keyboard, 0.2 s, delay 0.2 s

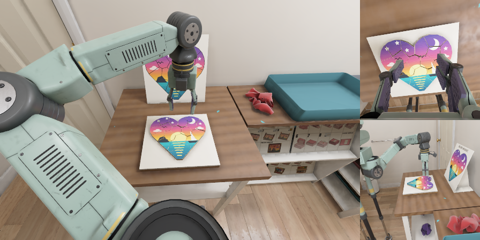R 7 340 399, 0 100 0, 100 0 -10, 66. Base. Head -5 46. Camera 1317, 0 72 70, 100 0 0

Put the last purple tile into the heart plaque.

> a2 r13 s6 z35
